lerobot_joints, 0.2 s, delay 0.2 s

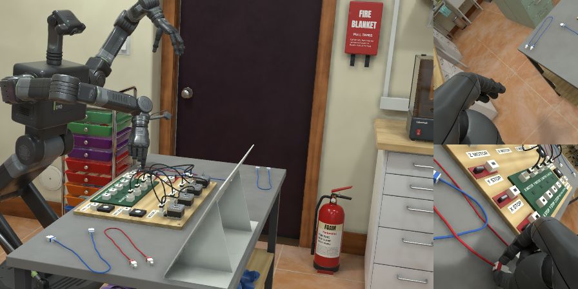R joints 106 15 -110 83 -109 94 -56, 570 -110 880, 0 0 -100, 56 -83 0, 0, tips 15 36 125, 16 58 126, 6 44 71, -10 40 63, -21 39 57. L joints 4 137 39 99 123 -77 35, 406 268 1260, 0 0 -100, -100 0 0, 96, tips 15 12 123, 21 -106 124, 4 -106 125, -13 -107 122, -28 -104 102. Torso joints 230. Base. Camera 1768 -1789 1498, -46 85 -25, 88 48 5
{"right_j1.pos": 105.7, "right_j2.pos": 15.0, "right_j3.pos": -110.0, "right_j4.pos": 83.5, "right_j5.pos": -109.2, "right_j6.pos": 94.3, "right_j7.pos": -56.0, "right_grip.pos": 0, "right_thumb_x.pos": 14.6, "right_thumb_y.pos": 35.9, "right_thumb_z.pos": 124.5, "right_index_x.pos": 15.6, "right_index_y.pos": 58.5, "right_index_z.pos": 126.0, "right_middle_x.pos": 6.4, "right_middle_y.pos": 43.9, "right_middle_z.pos": 71.4, "right_ring_x.pos": -9.8, "right_ring_y.pos": 40.1, "right_ring_z.pos": 62.8, "right_little_x.pos": -21.1, "right_little_y.pos": 39.2, "right_little_z.pos": 56.7, "left_j1.pos": 3.7, "left_j2.pos": 136.5, "left_j3.pos": 39.4, "left_j4.pos": 98.8, "left_j5.pos": 123.4, "left_j6.pos": -76.5, "left_j7.pos": 35.2, "left_grip.pos": 100, "left_thumb_x.pos": 15.0, "left_thumb_y.pos": 12.0, "left_thumb_z.pos": 123.1, "left_index_x.pos": 21.1, "left_index_y.pos": -105.7, "left_index_z.pos": 124.2, "left_middle_x.pos": 4.0, "left_middle_y.pos": -106.2, "left_middle_z.pos": 125.3, "left_ring_x.pos": -12.5, "left_ring_y.pos": -106.9, "left_ring_z.pos": 121.5, "left_little_x.pos": -28.1, "left_little_y.pos": -104.4, "left_little_z.pos": 102.2, "t1.pos": 230.5, "forward.pos": 0.0, "left.pos": 0.0, "turn_left.pos": 0.0}

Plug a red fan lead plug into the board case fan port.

{"right_j1.pos": 108.7, "right_j2.pos": 22.3, "right_j3.pos": -110.3, "right_j4.pos": 94.8, "right_j5.pos": -116.7, "right_j6.pos": 78.2, "right_j7.pos": -79.5, "right_grip.pos": 0, "right_thumb_x.pos": 16.0, "right_thumb_y.pos": 43.7, "right_thumb_z.pos": 122.7, "right_index_x.pos": 16.7, "right_index_y.pos": 50.3, "right_index_z.pos": 123.8, "right_middle_x.pos": 6.4, "right_middle_y.pos": 44.0, "right_middle_z.pos": 67.3, "right_ring_x.pos": -9.8, "right_ring_y.pos": 41.1, "right_ring_z.pos": 59.9, "right_little_x.pos": -20.9, "right_little_y.pos": 40.4, "right_little_z.pos": 54.1, "left_j1.pos": 3.7, "left_j2.pos": 136.5, "left_j3.pos": 39.4, "left_j4.pos": 98.8, "left_j5.pos": 123.3, "left_j6.pos": -76.5, "left_j7.pos": 35.2, "left_grip.pos": 100, "left_thumb_x.pos": 15.0, "left_thumb_y.pos": 12.0, "left_thumb_z.pos": 123.1, "left_index_x.pos": 21.1, "left_index_y.pos": -105.6, "left_index_z.pos": 124.2, "left_middle_x.pos": 4.0, "left_middle_y.pos": -106.2, "left_middle_z.pos": 125.3, "left_ring_x.pos": -12.6, "left_ring_y.pos": -106.9, "left_ring_z.pos": 121.5, "left_little_x.pos": -28.2, "left_little_y.pos": -104.4, "left_little_z.pos": 102.2, "t1.pos": 230.6, "forward.pos": 0.0, "left.pos": 0.0, "turn_left.pos": 0.0}
